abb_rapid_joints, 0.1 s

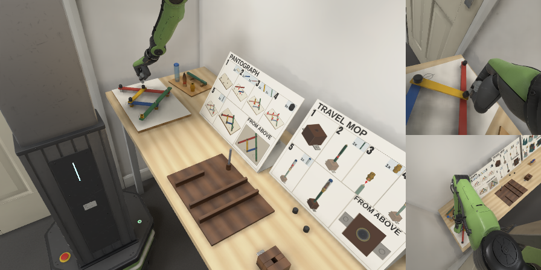R joints -61 70 101 5 48, 215 -406 83, 0 0 -100, 90 43 0, 0, tips 21 44 81, 17 48 125, 6 43 75, -10 40 66. Torso joints 841. Base. Camera -974 -20 755, 66 -40 -64, -52 -86 0
MoveAbsJ [-61.2,69.9,101.2,4.7,48.2], vmax, fine, tool0;
g_MoveTo 0.0;
Set_thumb [21.4,44.1,80.6];
Set_index [17.1,48.1,124.6];
Set_middle [5.9,43.2,74.6];
Set_ring [-9.7,40.2,66.1];
Set_torso [841.3];
Set_base [0.0,0.0,0.0];

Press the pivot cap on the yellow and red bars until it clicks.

MoveAbsJ [-61.3,70.1,101.0,5.0,48.4], vmax, fine, tool0;
Set_thumb [21.2,44.2,80.3];
Set_index [17.0,47.7,124.7];
Set_middle [5.9,43.2,74.5];
Set_ring [-9.7,40.2,66.0];
Set_torso [840.3];
